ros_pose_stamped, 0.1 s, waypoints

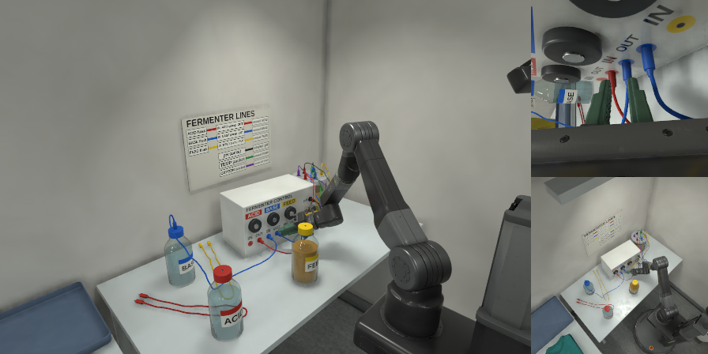R 642 -68 858, 73 56 -39, -5 -53 -85, 18. Base. Camera -205 795 1537, 70 -64 -33, -68 -73 -3
pose: {position: {x: 0.6416, y: -0.0676, z: 0.8583}, orientation: {x: -0.805, y: 0.213, z: -0.339, w: 0.438}}
gripper: {position: 0.0180}
base: {forward: 0.0000, left: 0.0000, turn_left: 0.000}

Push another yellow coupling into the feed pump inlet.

pose: {position: {x: 0.6314, y: -0.0717, z: 0.8727}, orientation: {x: -0.807, y: 0.210, z: -0.335, w: 0.438}}
base: {forward: 0.0003, left: 0.0007, turn_left: 0.000}
